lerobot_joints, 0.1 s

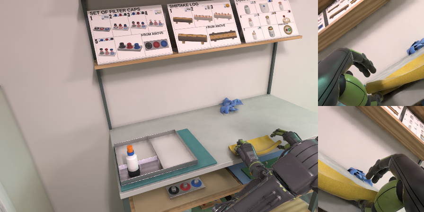R joints 24 42 -75 122 -62 -70 94, 450 -108 37, 83 7 -55, 54 5 84, 40, tips 15 19 124, 24 74 125, 6 74 125, -10 40 66, -21 39 60. L joints 15 43 -65 123 -64 -59 94, 447 106 37, 83 -13 -55, -54 8 -84, 39, tips 15 -20 124, 23 -74 125, 6 -74 125, -10 -40 66, -22 -39 60. Torso joints 405. Base. Camera -258 694 699, 88 -23 -41, -28 -95 -9
{"right_j1.pos": 23.6, "right_j2.pos": 42.4, "right_j3.pos": -74.7, "right_j4.pos": 122.3, "right_j5.pos": -62.0, "right_j6.pos": -70.1, "right_j7.pos": 94.4, "right_grip.pos": 42, "right_thumb_x.pos": 14.6, "right_thumb_y.pos": 18.8, "right_thumb_z.pos": 124.3, "right_index_x.pos": 23.5, "right_index_y.pos": 73.8, "right_index_z.pos": 125.5, "right_middle_x.pos": 6.4, "right_middle_y.pos": 74.1, "right_middle_z.pos": 125.4, "right_ring_x.pos": -9.9, "right_ring_y.pos": 40.5, "right_ring_z.pos": 65.6, "right_little_x.pos": -21.2, "right_little_y.pos": 39.0, "right_little_z.pos": 59.7, "left_j1.pos": 15.2, "left_j2.pos": 43.1, "left_j3.pos": -64.9, "left_j4.pos": 123.1, "left_j5.pos": -64.3, "left_j6.pos": -59.2, "left_j7.pos": 94.2, "left_grip.pos": 41, "left_thumb_x.pos": 15.0, "left_thumb_y.pos": -19.7, "left_thumb_z.pos": 124.2, "left_index_x.pos": 23.4, "left_index_y.pos": -73.8, "left_index_z.pos": 125.1, "left_middle_x.pos": 6.4, "left_middle_y.pos": -74.2, "left_middle_z.pos": 125.1, "left_ring_x.pos": -9.6, "left_ring_y.pos": -40.4, "left_ring_z.pos": 65.8, "left_little_x.pos": -21.5, "left_little_y.pos": -39.4, "left_little_z.pos": 59.7, "t1.pos": 405.4, "forward.pos": 0.0, "left.pos": 0.0, "turn_left.pos": 0.0}

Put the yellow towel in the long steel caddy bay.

{"right_j1.pos": 25.7, "right_j2.pos": 42.7, "right_j3.pos": -72.5, "right_j4.pos": 125.4, "right_j5.pos": -49.6, "right_j6.pos": -70.0, "right_j7.pos": 87.7, "right_grip.pos": 39, "right_thumb_x.pos": 14.6, "right_thumb_y.pos": 20.8, "right_thumb_z.pos": 124.3, "right_index_x.pos": 23.5, "right_index_y.pos": 73.3, "right_index_z.pos": 125.5, "right_middle_x.pos": 6.3, "right_middle_y.pos": 73.5, "right_middle_z.pos": 125.3, "right_ring_x.pos": -9.9, "right_ring_y.pos": 40.6, "right_ring_z.pos": 65.2, "right_little_x.pos": -21.0, "right_little_y.pos": 39.0, "right_little_z.pos": 59.8, "left_j1.pos": 17.8, "left_j2.pos": 43.2, "left_j3.pos": -63.7, "left_j4.pos": 126.3, "left_j5.pos": -50.5, "left_j6.pos": -60.2, "left_j7.pos": 85.2, "left_grip.pos": 36, "left_thumb_x.pos": 15.0, "left_thumb_y.pos": -24.7, "left_thumb_z.pos": 124.2, "left_index_x.pos": 23.4, "left_index_y.pos": -71.8, "left_index_z.pos": 125.1, "left_middle_x.pos": 6.4, "left_middle_y.pos": -72.2, "left_middle_z.pos": 125.1, "left_ring_x.pos": -9.6, "left_ring_y.pos": -39.8, "left_ring_z.pos": 65.5, "left_little_x.pos": -21.3, "left_little_y.pos": -39.4, "left_little_z.pos": 58.8, "t1.pos": 405.4, "forward.pos": -0.1, "left.pos": 0.0, "turn_left.pos": 0.0}
